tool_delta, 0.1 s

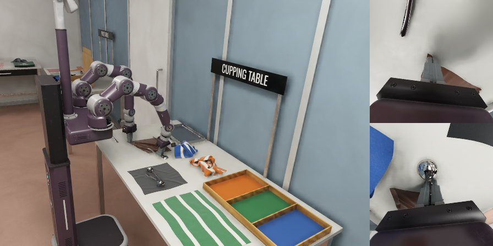R -111 868 1661, -20 97 14, -59 -1 -81, 8. L -349 872 1850, 0 100 0, 62 0 78, 2. Base. Camera 885, 2 36 93, 100 -6 0

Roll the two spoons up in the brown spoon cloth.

R499500501500500500501 L500499502500500500498 B500500500
